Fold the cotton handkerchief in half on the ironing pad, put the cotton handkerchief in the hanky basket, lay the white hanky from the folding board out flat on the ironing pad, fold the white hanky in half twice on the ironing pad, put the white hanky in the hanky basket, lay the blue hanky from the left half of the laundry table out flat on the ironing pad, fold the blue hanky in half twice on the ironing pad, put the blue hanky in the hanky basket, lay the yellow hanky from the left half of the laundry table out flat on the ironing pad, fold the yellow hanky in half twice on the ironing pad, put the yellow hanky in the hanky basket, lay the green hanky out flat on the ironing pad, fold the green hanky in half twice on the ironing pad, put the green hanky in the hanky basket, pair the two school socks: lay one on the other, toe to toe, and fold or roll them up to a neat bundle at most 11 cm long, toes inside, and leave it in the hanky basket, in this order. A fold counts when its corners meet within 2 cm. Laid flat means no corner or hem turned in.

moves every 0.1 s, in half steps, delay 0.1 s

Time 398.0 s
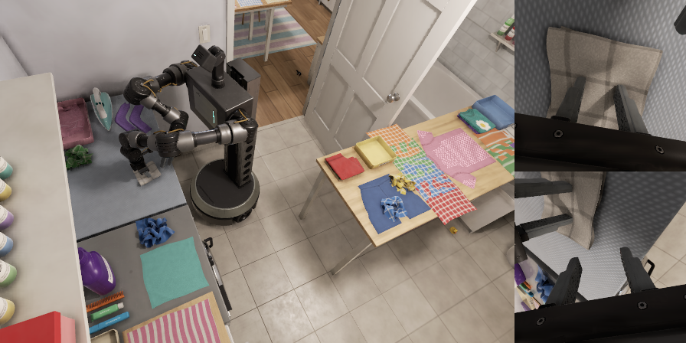C556 R409835479468581450543559568050e386738515 L385846472515599508554499416038e430753451

B492500500
B493500500
B494500500
B495500500
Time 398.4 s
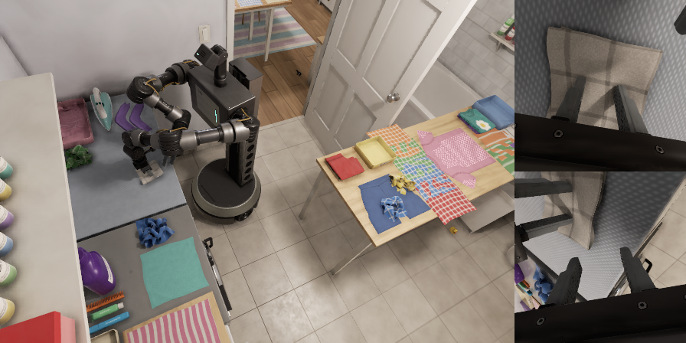C556 R411835481468581450543559568050e389738517 L387846474515599508554499416038e433753454

B496500500
B497500500
hold
hold
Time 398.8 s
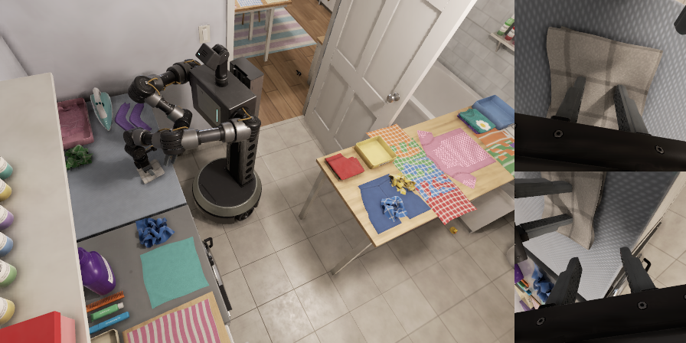C556 R413835482468581450543559568050e391738518 L389846475515599508554499416038e434753455

hold
L500500500
hold
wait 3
B499500500
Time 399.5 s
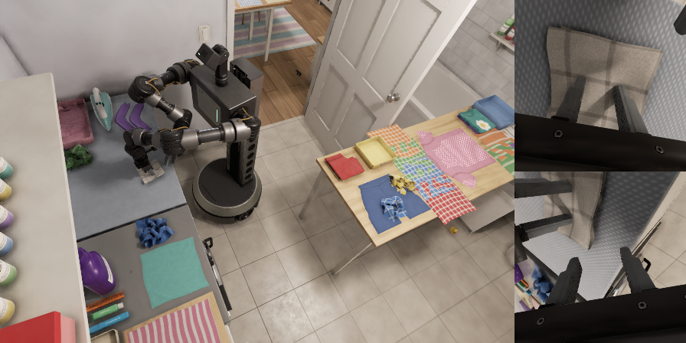C556 R413835482468581450543559568050e391738518 L389846475515599508554499416038e434753455

B497500500
B495500500
B494500500
B494500500
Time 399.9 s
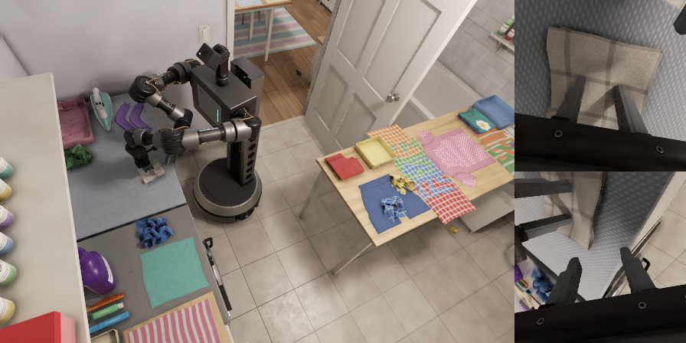C556 R414835483468581450543559568050e391738519 L390846476515599508554499416038e435753456

B493500500
B492500500
B491500500
B491500500
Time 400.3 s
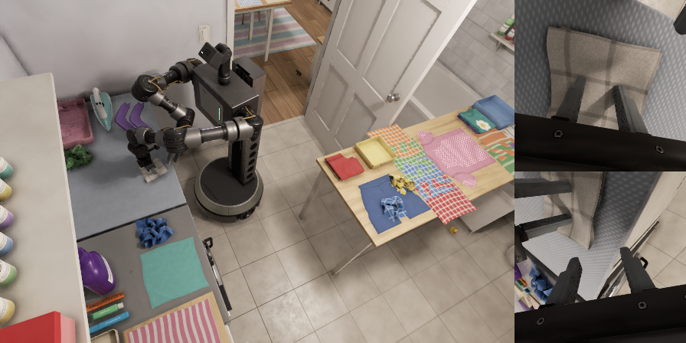C556 R416835485469581450543559568050e394738521 L392846478515599508554499416038e437753458

B490500500
B489500500
B489500500
B490500500
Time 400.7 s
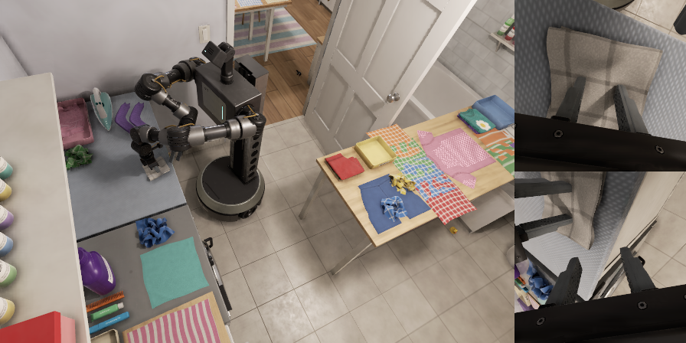C556 R420835488468581450543559568050e397738524 L396846481515599508554499416038e441753460

B490500500
B490500500
B490500500
B491500500
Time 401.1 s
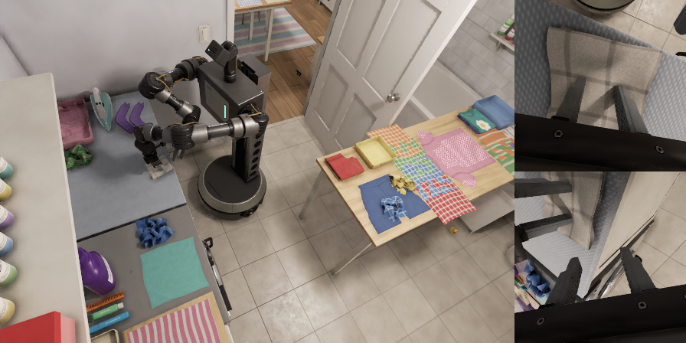C556 R423835490468581450543559568050e401738526 L399846484515599508554499416038e444753463

B492500500
B493500500
B493500500
B494500500
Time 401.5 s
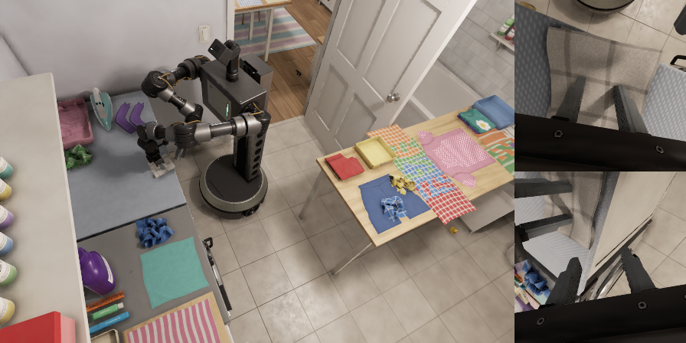C556 R426835493468581450543559568050e404738529 L402846486515599508554499416038e448753466

B496500500
B497500500
hold
B497500500
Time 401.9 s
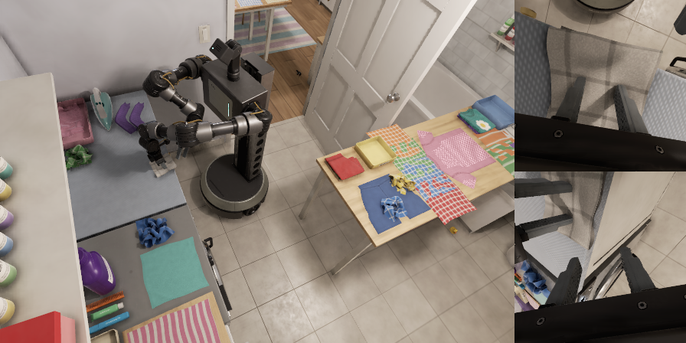C556 R427835494468581450543559568050e405738530 L403846487515599508554499416038e448753467

B490500500
B483500500
B483500500
hold
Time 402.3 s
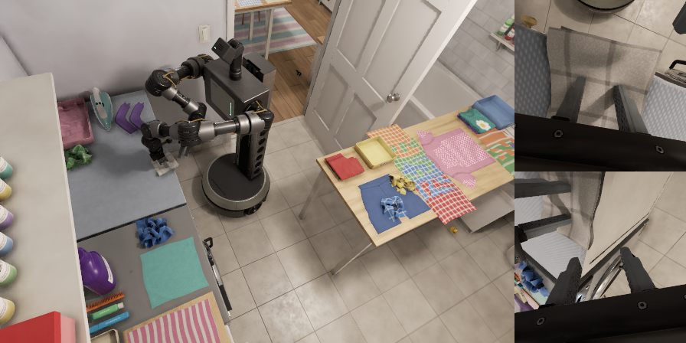C556 R432835497468581450543559568050e409738534 L408845491515599508554499416038e453753470

hold
hold
hold
hold
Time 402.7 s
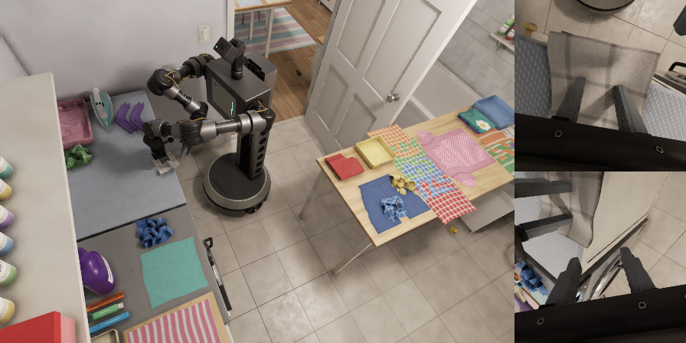C556 R431836497469581450543559568050e410738534 L407846491515598509554499416038e453753471

hold
hold
hold
hold
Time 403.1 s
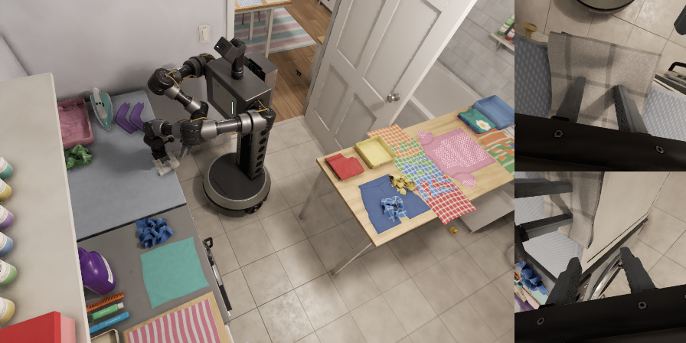C556 R432835498468581450543559568050e410738534 L408846491515599508554499416038e453753471

hold
hold
hold
R494504500
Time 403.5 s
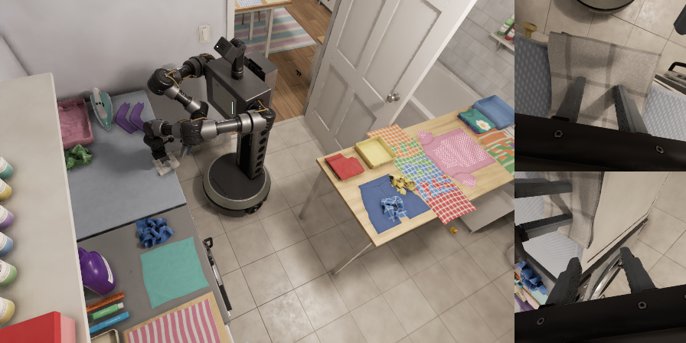C556 R432835498468581450543559568050e410738534 L408846491515599508554499416038e453753471

R489508504499500502500
R482512509496500502500
R480514512496500502500
R477514512496500502500
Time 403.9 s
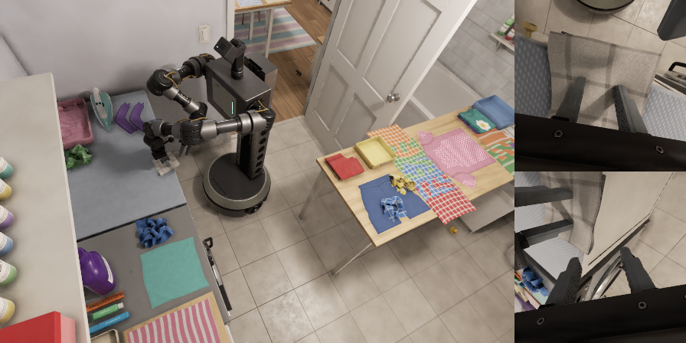C556 R429837499468580449543560567050e408739534 L408846491515599508554499416038e453753471

R477514509495500503500
R475516508495500503500
R477516509495500503500
R477516509495500503500
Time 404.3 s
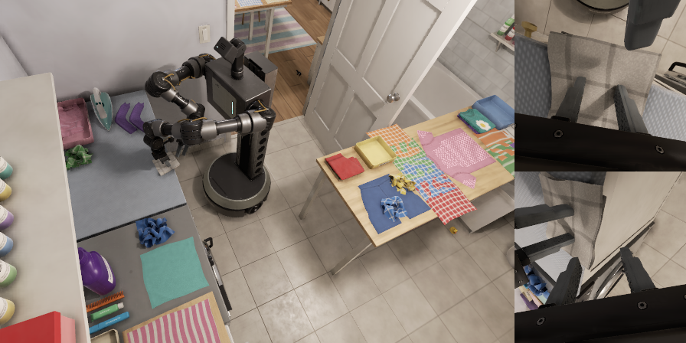C556 R424840501466577446542563565050e405743535 L408846491515599508554499416038e453753471

R478516508495500503495
R479518500493502505500
R481520492492504506500
R485520487488504508500
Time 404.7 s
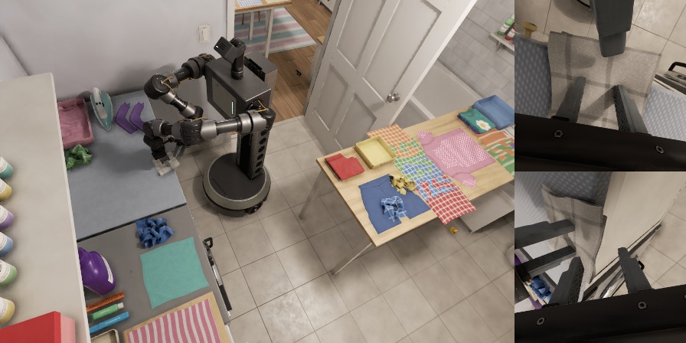C556 R419844501463573443540568561045e404748534 L408846491515599508554499416038e453753471

R487520484488504508495
R486518483489502507500
R484516481491502505497
R483510480
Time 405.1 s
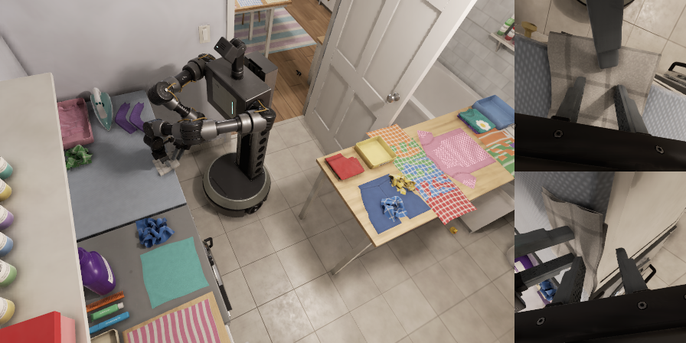C556 R417848498459567438538574555037e407753531 L408846491515599508554499416038e453753471

R485504480499500502495
R487492484
R491482489500500500495e494476508
R494476495e498474506
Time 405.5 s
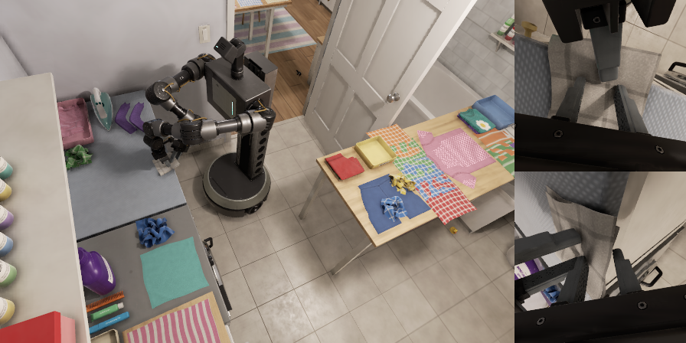C556 R414848495458566438537575554028e404755533 L408846491515599508554499416038e453753471

R496478499500500500495
R494482500
R496488499500500500497
R498494499
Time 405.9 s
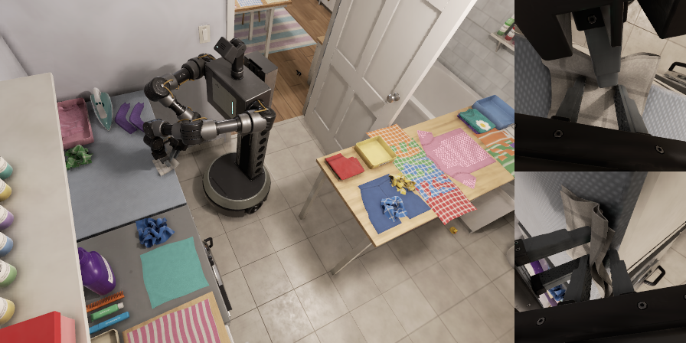C556 R412844494458566438537575554020e403750535 L408846491515599508554499416038e453753471

hold
hold
hold
R502500504500500500495
R503500505
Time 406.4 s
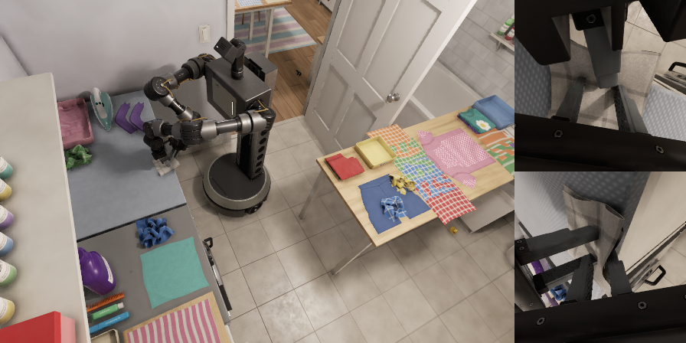C556 R412843494458566438537575554015e403750535 L408846491515599508554499416038e453753471

R505502507500500500495
R503504505
R503504503500500500497
L498498499
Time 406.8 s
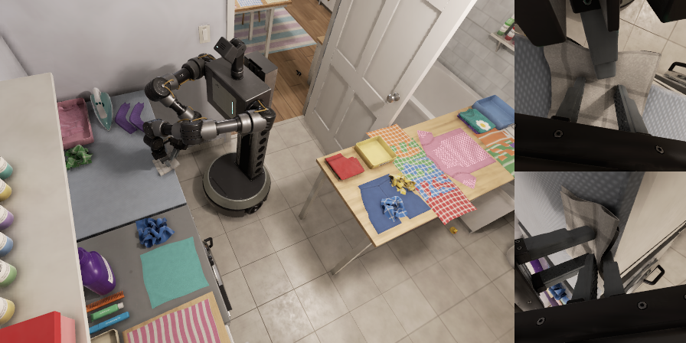C556 R413844495458566438537575554009e404750534 L408846491515599508554499416038e453753471

R500500500500500500497 L494480492
L490460481500498500500
L495442462500488506500
L504436446501476511500
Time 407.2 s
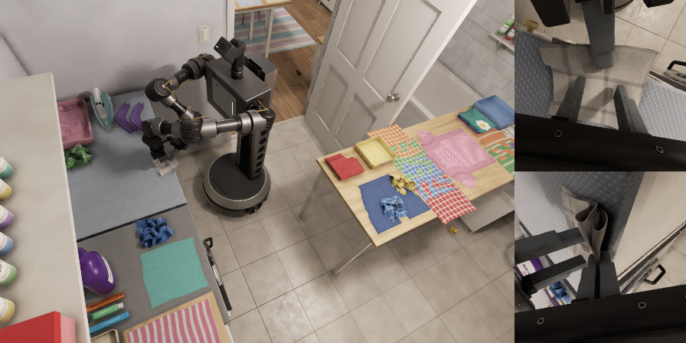C556 R413843495458565437537576553003e404750534 L407842489515599508554499416038e453750471

L511438434501470514500
R502504501503500500504 L515442432503466515500
L516446435503466515500
L517444436501466514500
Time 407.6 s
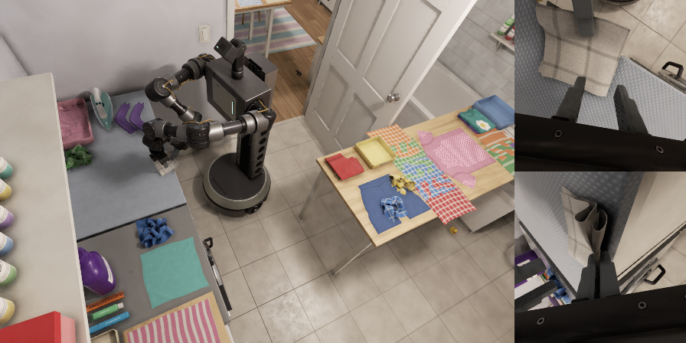C556 R413844495458565437537576554003e404750534 L408829477504599511569505428038e464743457

L529446438501466514500
L543448437501466514500
L557450438503466515500
L567452442503468515500e608480434
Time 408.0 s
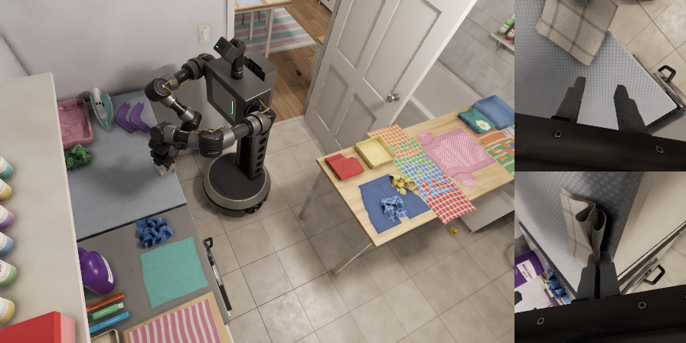C556 R413844495458565437537576554003e404750534 L415817462489599511585516450038e485737438

L573454444501468514500
L573456447501468514500
L568458450501472511500
L560462454502476510500
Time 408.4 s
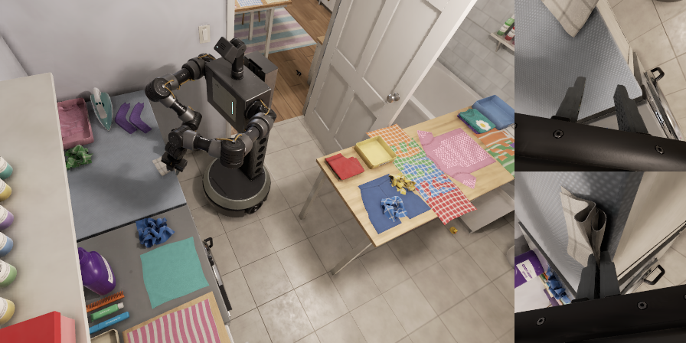C556 R413844495458565437537576554003e404750534 L428808452477597509591525468038e503735429

L545472465501480508500
L531482476500486506500
L515490489
R499502502
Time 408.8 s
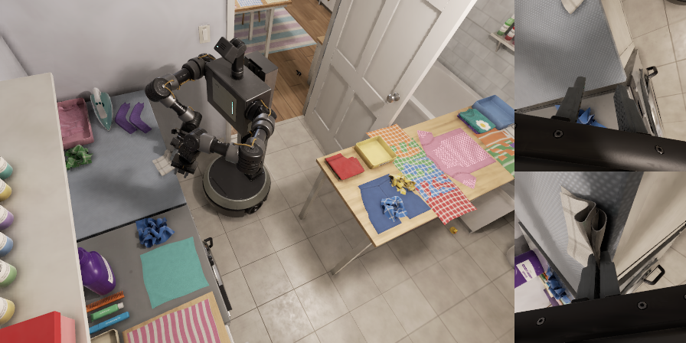C556 R413844495458565437537576554003e404750534 L439802444469595505593531482038e519735424

hold
hold
hold
R497488500508502496500
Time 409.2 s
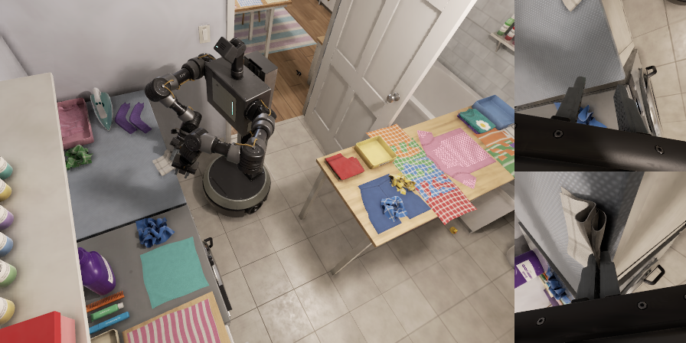C556 R413844495458565437537576554003e404750534 L439802444469595506593531482038e519735424

R491472498513502490500
R484456494518504481500
R480446493518508476500
R477444493512512471500
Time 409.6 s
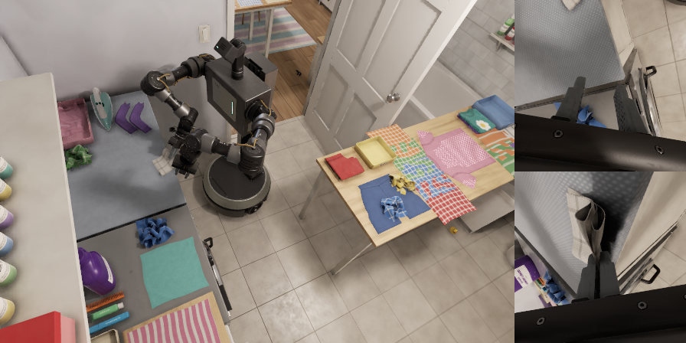C556 R412839495461573444543569559003e397744541 L439802443470595506593531482038e519735424

R478450495504516470500
R475454492502520470500e459468562
R475456492500522472500
R475454492499522470500
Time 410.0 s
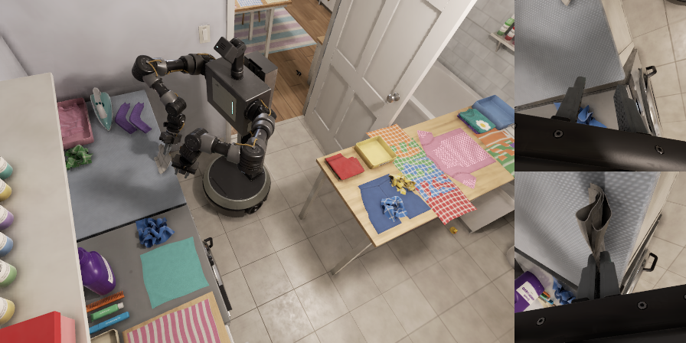C556 R407828493471583452562555556003e386735555 L439802444470595506593531482038e519734424

R473452495499522470500
R464448499500520472500
R455446504501518474500
R450444507500516479500
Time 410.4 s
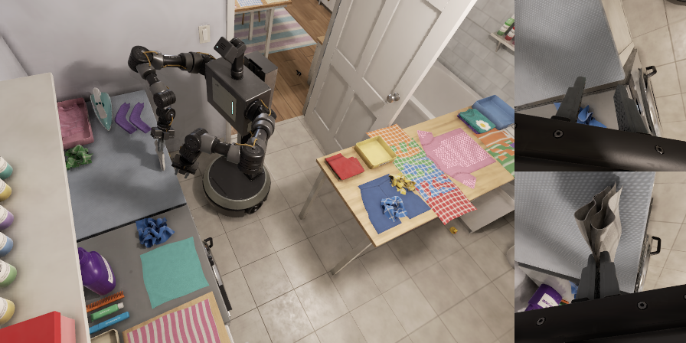C556 R401818492481587455580540545003e380731567 L439802444470595506593531482038e519734424

R447448510501514483500
R450450510500512484500e489480548
R455456510500510487500
R465466507499508492500
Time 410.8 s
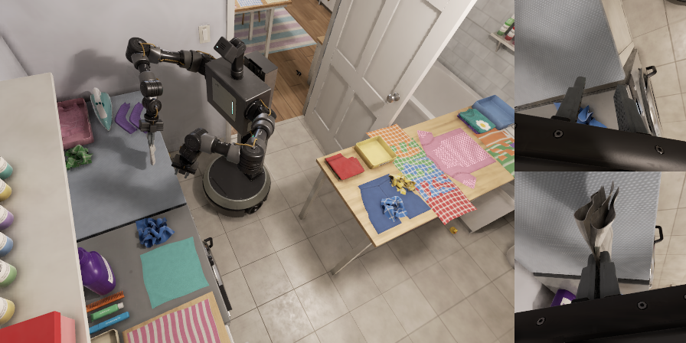C556 R389806494490589457589528536003e375727581 L439802444470595506593531482038e519735424

R478478505500506494500
R490490502
hold
hold
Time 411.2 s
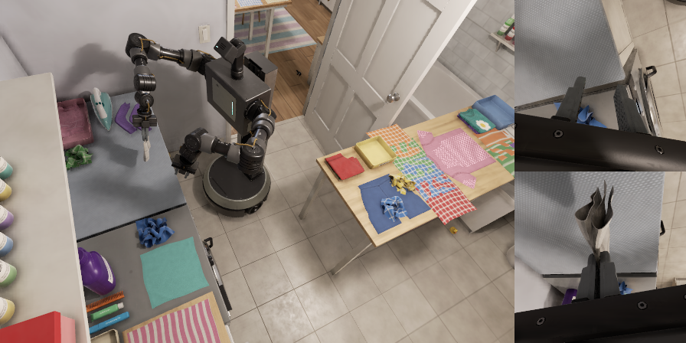C556 R385802495492590457591524533003e374726583 L439802444470595506593531482038e519735424

hold
hold
R499500502
hold
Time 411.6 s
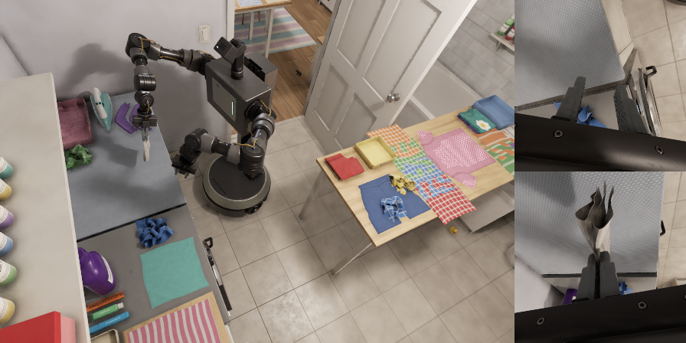C556 R385802495491590457591525533003e374726583 L439802444470595506593531482038e519735424

hold
hold
hold
hold
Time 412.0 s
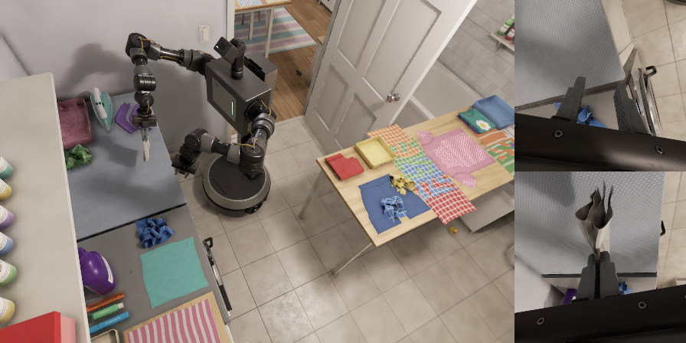C556 R385802495491590457591525533003e374726583 L439802444470595506593531482038e519735424

hold
hold
hold
hold
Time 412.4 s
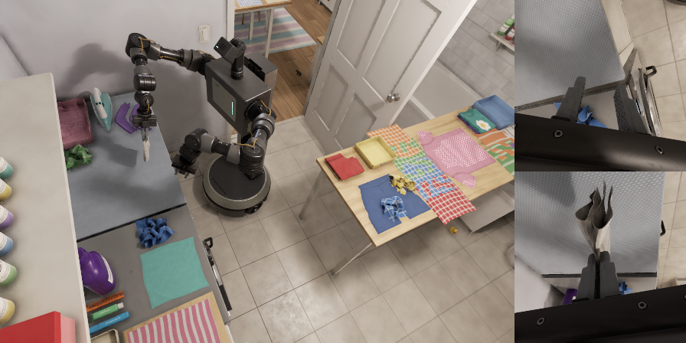C556 R385802495491590457591525533003e374726583 L439802444470595506593531482038e519735424

hold
hold
hold
hold
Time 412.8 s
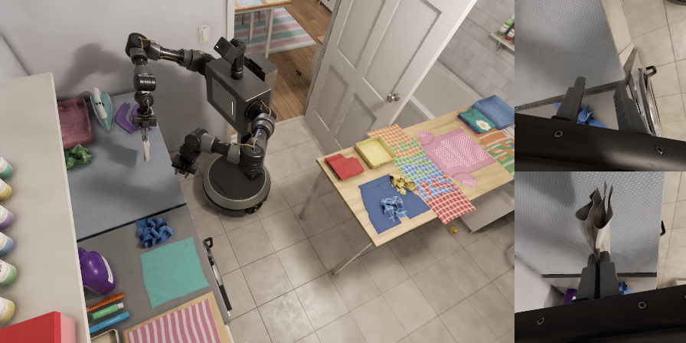C556 R385802495491590457591525533003e374726583 L439802444470595506593531482038e519735424

hold
hold
hold
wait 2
B504500503
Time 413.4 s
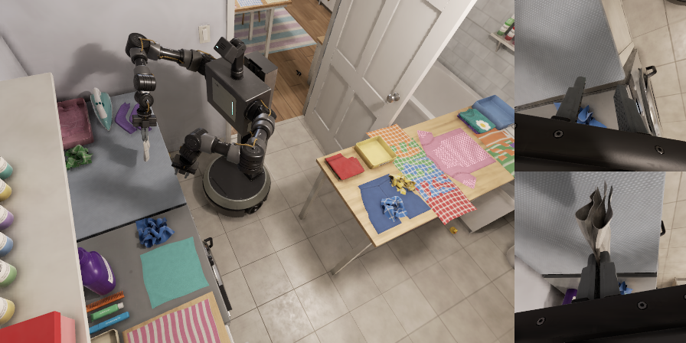C556 R385802495491590457591525533003e374726583 L439802444470595506593531482038e519735424

B514500510
R500500497501500498500 B529501521
B543501531
L495508490 B552502536
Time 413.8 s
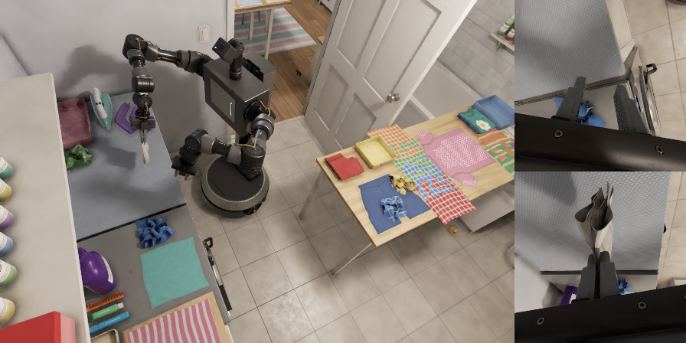C556 R384801489493589456590525536003e369726575 L439801439469595504594531485038e519735421

R497506492 L498506493 B557502540
B556502540
B550502535
B540501529
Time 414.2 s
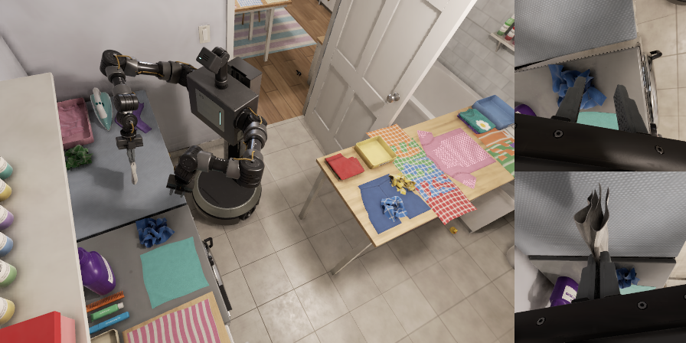C556 R376803457498590457586524546003e353726542 L437802414469595501595531496038e519735407

B526501518
R502496509 L501494507 B512500508
hold
L502494509
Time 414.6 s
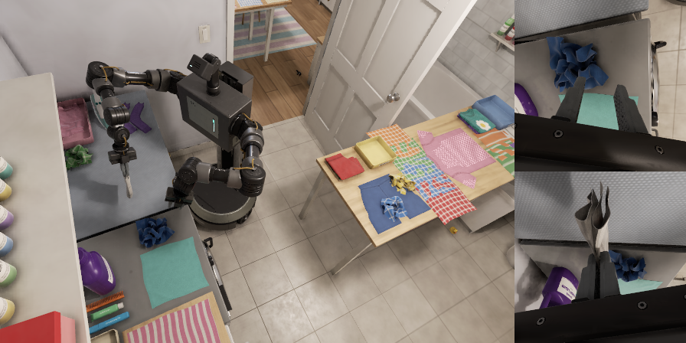C556 R374803440501590457583524551003e346726525 L437802401469595500595531502038e520735399

R501496504
hold
hold
hold
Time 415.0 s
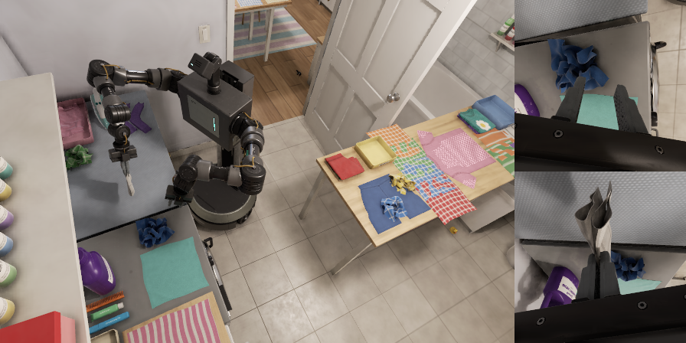C556 R374802441501590456583524551003e346726525 L437802402469595499595531502038e520735399

hold
hold
hold
hold
